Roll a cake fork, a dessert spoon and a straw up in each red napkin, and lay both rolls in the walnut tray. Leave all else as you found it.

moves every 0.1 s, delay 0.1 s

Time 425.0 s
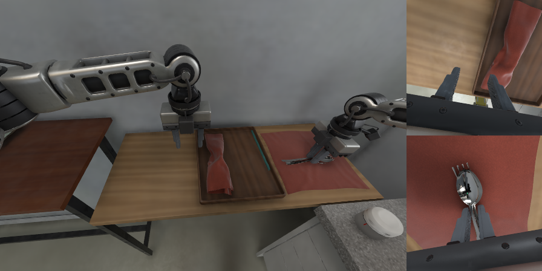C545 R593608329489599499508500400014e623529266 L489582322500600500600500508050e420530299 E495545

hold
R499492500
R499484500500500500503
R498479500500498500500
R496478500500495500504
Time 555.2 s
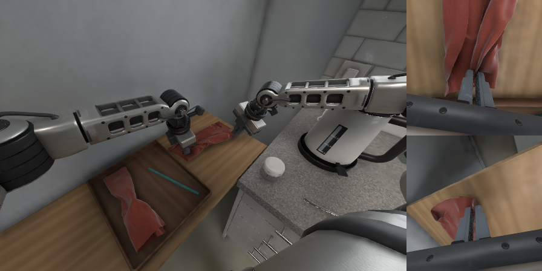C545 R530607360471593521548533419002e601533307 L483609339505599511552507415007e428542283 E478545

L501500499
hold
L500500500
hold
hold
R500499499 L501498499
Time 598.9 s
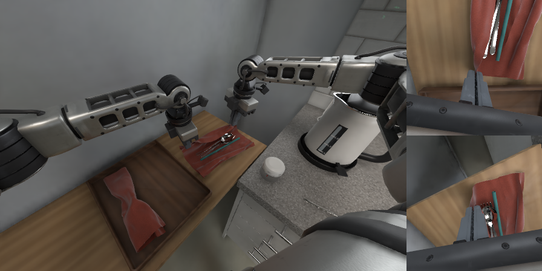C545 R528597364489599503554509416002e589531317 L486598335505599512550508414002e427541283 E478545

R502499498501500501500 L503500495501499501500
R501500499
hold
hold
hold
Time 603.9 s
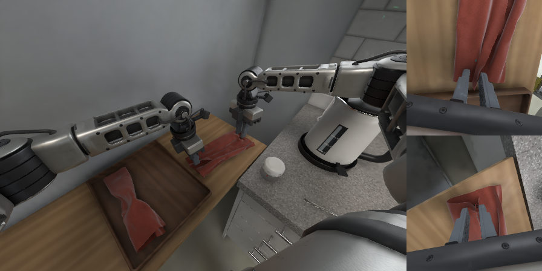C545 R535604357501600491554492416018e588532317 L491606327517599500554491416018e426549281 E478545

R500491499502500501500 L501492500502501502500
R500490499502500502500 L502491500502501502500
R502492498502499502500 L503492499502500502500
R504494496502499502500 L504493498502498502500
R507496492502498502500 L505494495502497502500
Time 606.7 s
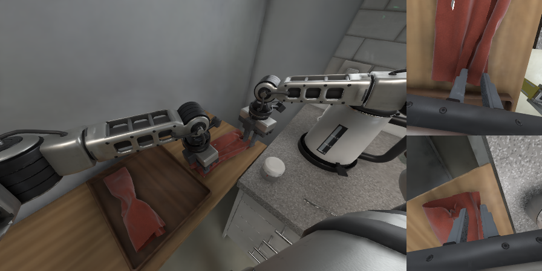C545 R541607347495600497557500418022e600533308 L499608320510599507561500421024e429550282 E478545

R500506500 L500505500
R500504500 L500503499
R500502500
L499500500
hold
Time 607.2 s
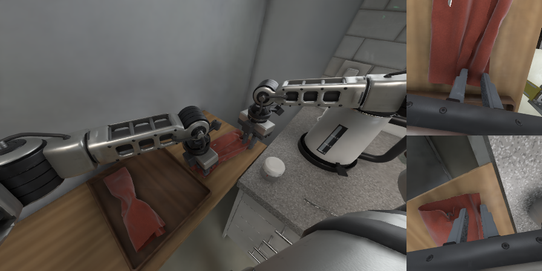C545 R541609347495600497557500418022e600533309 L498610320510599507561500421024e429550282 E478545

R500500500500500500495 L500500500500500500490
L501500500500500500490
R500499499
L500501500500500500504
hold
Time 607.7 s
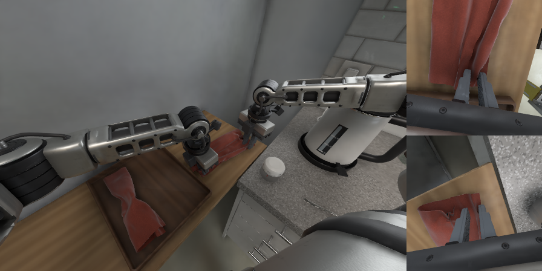C545 R541609347495600497557500418017e600533309 L499610320510599507561500421018e429550282 E478545

R500500500500500500494 L500500500500500500491
L500499500500500500491
hold
L500500500500500500503
R500500500500500500497 L500500500500500500497
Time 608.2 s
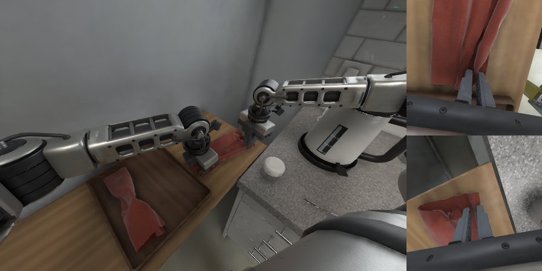C545 R541609347495600497557500418011e600533309 L499610320510599507561500421012e429550282 E478545

L500500500500500500494
R500500500500500500494
L500501499
R500500499
hold
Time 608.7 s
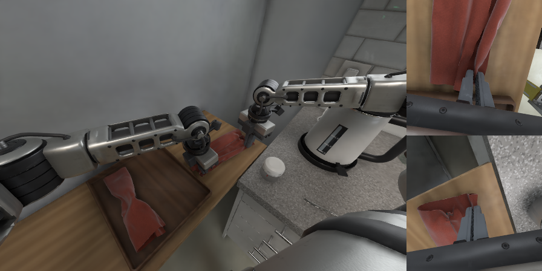C545 R541609347495600497557500418002e600533308 L499610320510599507561500421007e429550282 E478545

hold
hold
hold
hold
hold
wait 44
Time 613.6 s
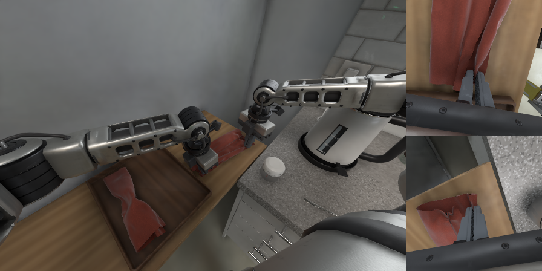C545 R541609346495600497557500418002e600533308 L499610320510599507561500421007e429550282 E478545

hold
R500499500 L500499499
R501497499 L501497499
R501495498 L502495498500501500500
R501494499 L503493497
R501492500 L502492498500501501500
R500491501500500501500 L500491499501501501500
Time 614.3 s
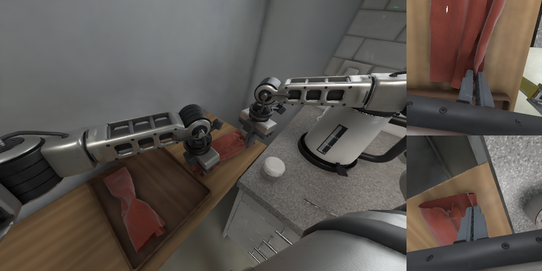C545 R541606346495600497557501418002e601533308 L499607319510599507560500420007e430549282 E478545

R499491501501500502500 L500490500501501501500
R497491502502500502500 L499489500501501502500
R496491503502500502500 L498489500502501502500
R496492504502500502500 L498490500502501502500
R496492504502500502500 L498491502502501502500
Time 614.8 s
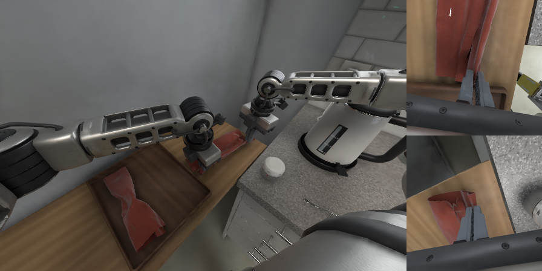C545 R540601347492600500557505418002e602532307 L499601319507599510559504419007e429545283 E478545

R496492505502500502500 L498491503502501502500
R496492506502500503500 L496492504502501503500
R495493507503500503500 L495492505502501503500
R496494507503501502500e500496502 L494492506502500502500
R495494507502500502500e498496502 L494492507502500502500
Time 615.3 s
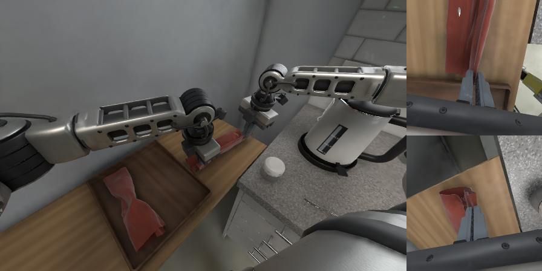C545 R537598350487599505556511418002e602531306 L496597321502599514557510419006e429542284 E478545

R494494507502500502500e498498501 L494492507502501503500
R494494506502500502500e499498500 L494493506503501503500
R494494506503500503500 L494494506503500502500
R494495507503500503500 L494495507503500502500
R494496507503500503500 L494495508503500503500
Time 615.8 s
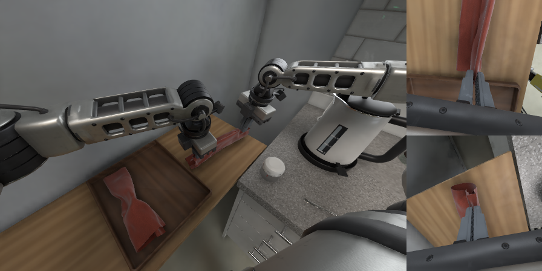C545 R534594354483598509556517419002e601530307 L493593325498598519556517419006e429538284 E478545

R493496507503500503500 L494495508502500503500
R494496506502500502500 L494495507502500503500
R495496506502500502500 L494495506502500502500
R496497505502500502500 L495497505502500502500
R498498503 L497498504
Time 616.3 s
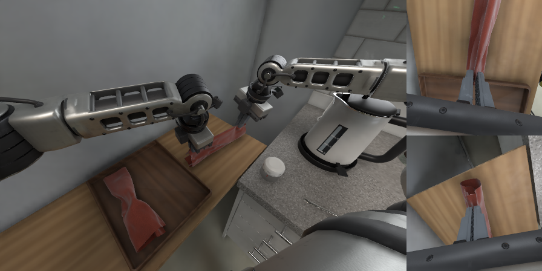C545 R531592357479597513555523420002e601530308 L490591328493597523555523419006e429536284 E478545

hold
hold
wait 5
R499500500 L499499500
R498499501 L499499501
R497498502 L499498502
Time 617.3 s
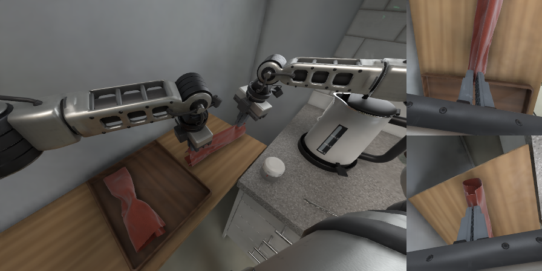C545 R531592358478597513555523420002e600530308 L490590329493597523555523420006e429536284 E478545

R497497503 L499498502
R497496503 L498497502
R497495503 L498496502
R496495503 L498495503
R497495504 L497495503501499500500
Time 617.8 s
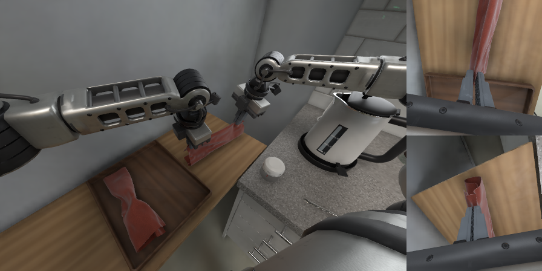C545 R529590359479597513555523420002e599529310 L489589330493597523555523420006e428535284 E478545

R497495503501500500500 L497496502
R497496502 L498496502
R498497501 L499496502
R499498501 L499497501
L499499500
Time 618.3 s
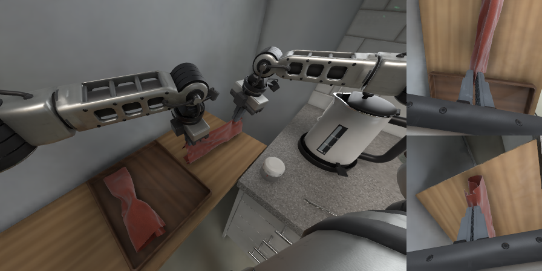C545 R528588360479597514555524420002e598528310 L488586331493597524555524420006e428533284 E478545

hold
hold
hold
hold
hold
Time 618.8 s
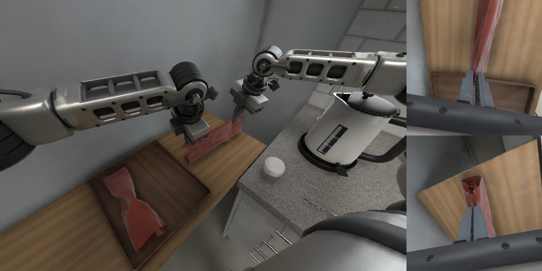C545 R528588360479597514555524420002e598528310 L488586331493597524555524420006e428533284 E478545

R500501501499500499500 L500500500499500499500
R500501501498500498500 L500500501497500498500
R499501501496500496500 L499501502496500496500
R498501502495500495500 L499501501495500494500
R498501502493500494500 L498502501494500493500
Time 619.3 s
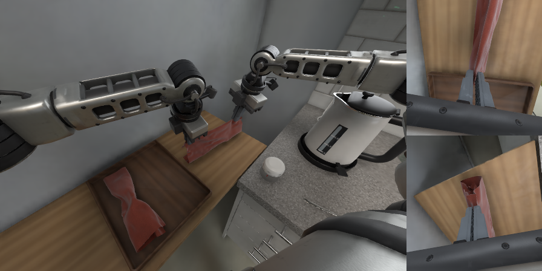C545 R527588361483598510556518419002e594528313 L487586331497598520556518419006e426535284 E478545

R499501502493499493500 L498502501493500493500
R498502502493499492500 L498502501492500493500
R498502502493500492500 L498502502492500493500
R498501502493500493500 L498501502493500493500
R499501502493500493500 L498500502493499493500
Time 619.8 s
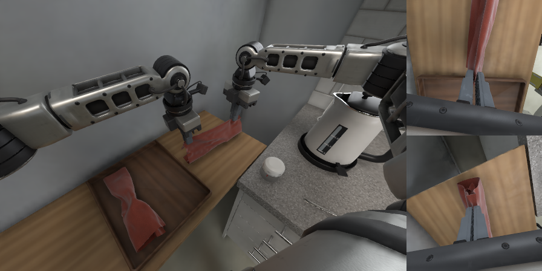C545 R526589362496600496558499418002e584527320 L486587332510599506557499418006e425538283 E478545

R500501502493499493500 L498500501494499493500
R500501501494499494500 L499501501494500494500
R499501500496500495500 L499500501495500495500
R499500500497500497500 L500500500497500497500
hold
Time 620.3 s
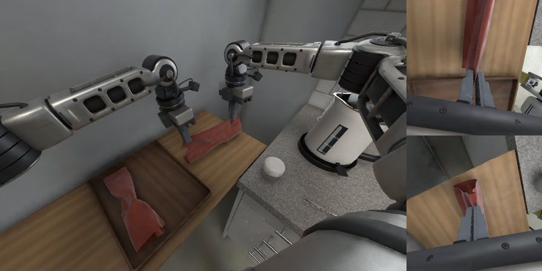C545 R526590363507599486557484420002e576527323 L486587333522598495557484420006e425540283 E478545

hold
hold
hold
hold
hold
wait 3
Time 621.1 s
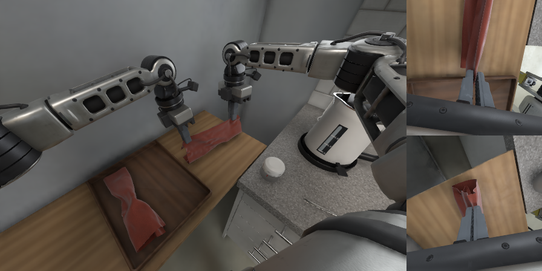C545 R526589363507599485557484420002e576527323 L486588333522597495557483420006e425540283 E478545

hold
R499500501 L498500502
R498500502501501500500 L497500504501500501500
R497501503502501501500 L496500505
R496501504502500502500 L495501506502501502500
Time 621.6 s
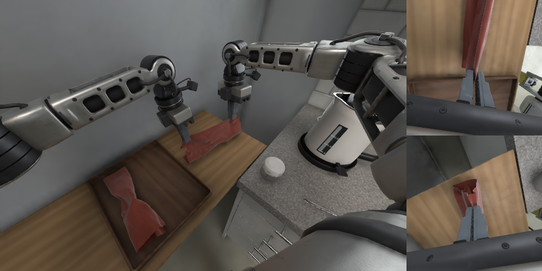C545 R525590363507599486557484419002e575527324 L485588334521598496557484419006e425540283 E478545

R494502506502500503500 L494502507503501503500
R493502507503501503500 L494503507503500503500
R494503507504501503500 L493504507503500503500
R494503507504501503500 L493504507503501503500
R495504506503501503500 L494504506503500503500
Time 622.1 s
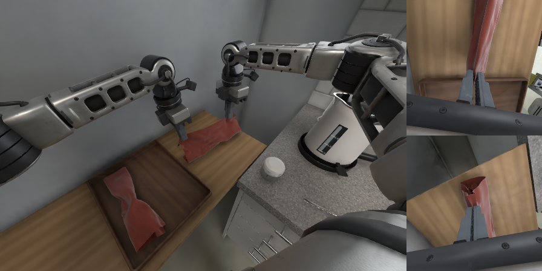C545 R522591367502600491557492418002e575528324 L482589338516599501557491418006e425539283 E478545

R495505505503500503500 L494505506503500503500
R495505505503500503500 L494507505503500503500
R495505504503500503500 L494507505503500502500
R495506505503500503500 L495508505503500502500
R496507505503500503500 L496508505503500503500
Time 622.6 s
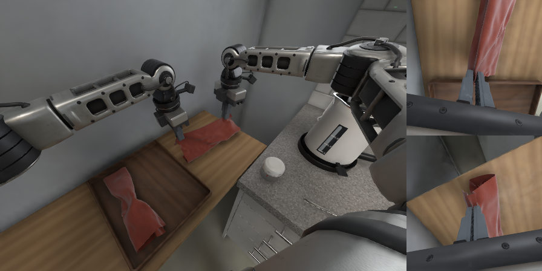C545 R519593369496600497557500418002e575529324 L478592341511599506557499418006e425540283 E478545

R496507505 L496508505502500503500
R497507504501500501500e495501502 L497507505
R496507504e494498502 L497507505501500501500
R497507504e494501503 L497508504
R497507503 L496508504500500500500
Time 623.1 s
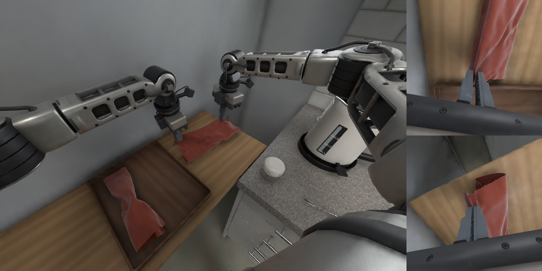C545 R517598372494600499556503418002e573530324 L477597343508599509557503418006e426541283 E478545

R497507502 L496508504
R498507502499500499500 L497509503499500499500
R499507501497500497500 L498509502499500498500
R499508500496500496500 L499509502497500497500
R499508500496500496500 L499510501496500496500
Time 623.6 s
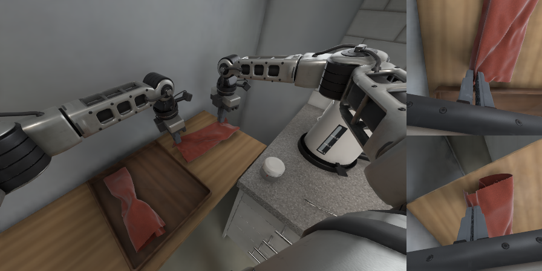C545 R516601373496600496557499418002e568532326 L475601345510599507557501418006e427544283 E478545

R501508499496500496500 L501510499496500495500
R502508498496500496500 L502510499496500495500
R502508499497500496500 L502509498496500496500
R502507499497500496500 L502508497496500497500
R501504499497500497500 L501505497497500497500
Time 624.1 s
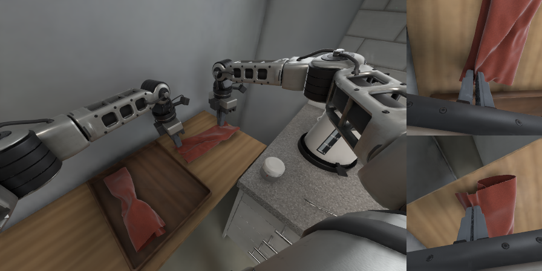C545 R517606372504599489556489418002e562535327 L475607344518598499556489418006e429547283 E478545

R500502499 L501503498498500498500
R500501499
hold
L501500500
R500500500
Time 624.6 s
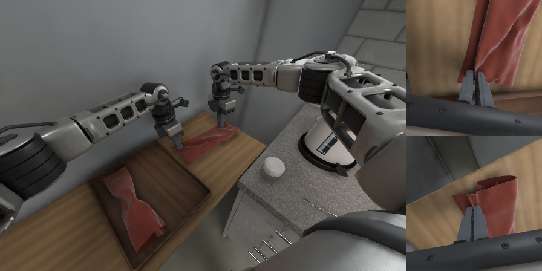C545 R517607372506599487556486418002e561535327 L476608344520598497556486418006e430548283 E478545

hold
hold
hold
hold
hold
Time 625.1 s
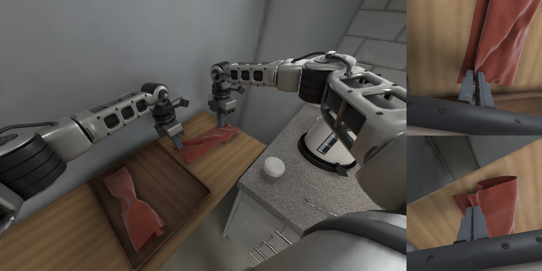C545 R517607372506599487556486418002e562535327 L476608344520598497556486418006e430548283 E478545

hold
hold
hold
hold
hold
hold
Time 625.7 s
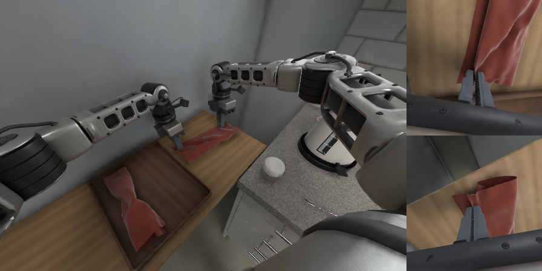C545 R517607372506599487556486418002e562535327 L476608344520598497556486418006e430548283 E478545

hold
hold
hold
hold
hold
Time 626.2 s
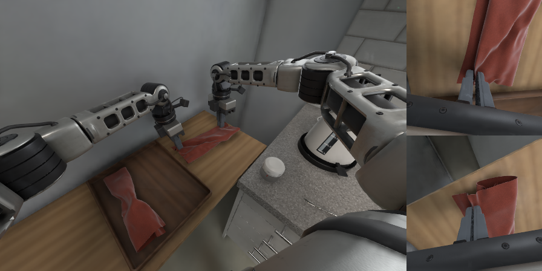C545 R517607372506599487556486418002e562535327 L476608344520598497556486418006e430548283 E478545

hold
hold
hold
hold
hold
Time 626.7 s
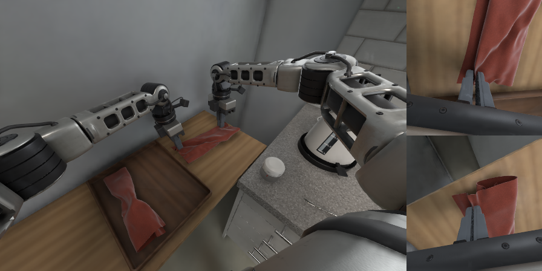C545 R517607372506599487556486418002e562535327 L476608344520598497556486418006e430548283 E478545

hold
hold
hold
hold
hold
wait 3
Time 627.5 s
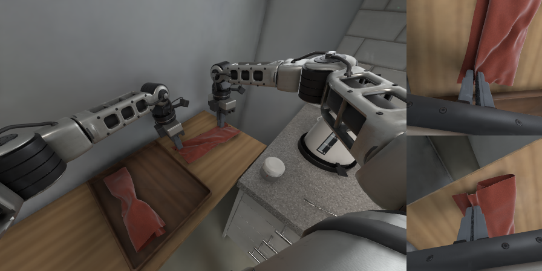C545 R517607372506599487556486418002e562535327 L476608344520598497556486418006e430548283 E478545

R500501501 L499501500
L499501500500499500500
R499501502500499501500 L499501500501499501500
R498501503501498501500 L500500500501499501500
R498501503501498501500 L499500500501498501500
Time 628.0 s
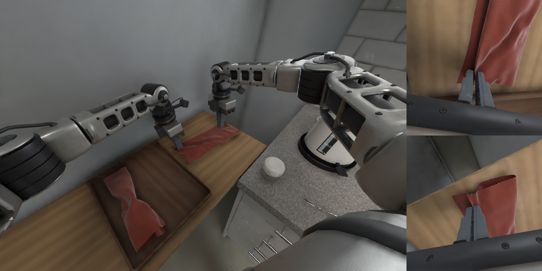C545 R517607373505599488557487419002e561535327 L476608344519598498557487419006e429548282 E478545

R498500504501498501500 L499499500501498502500
R497500504502499502500 L499499500502498502500
R497501503502499502500
R498501503501498501500 L500500499501499501500
R498501504501498501500 L501500499501499502500
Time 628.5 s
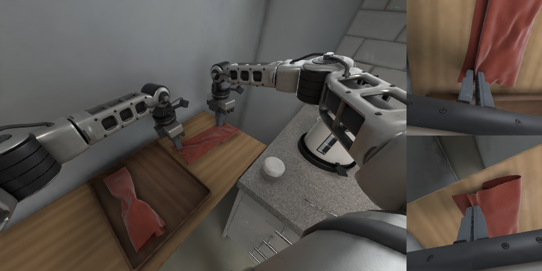C545 R515607375502600491560491420002e561536327 L476608344517599501560491420006e428548282 E478545

hold
R499500502 L500499500501499501500
hold
L500500500500500500500
hold
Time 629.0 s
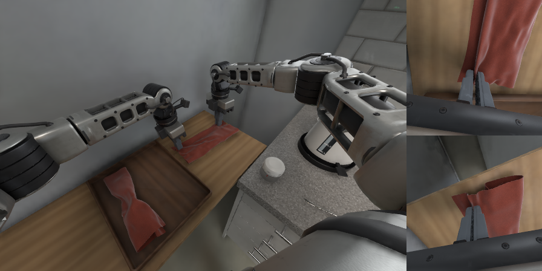C545 R515608376502600491561492421002e560536327 L476608343515599503561493421006e428547282 E478545

hold
R499500500501499501500 L500501500
R499501501 L499501501500499500500
R498501502501499501500 L499500501501499501500
R497501503501498501500 L500500501501498502500
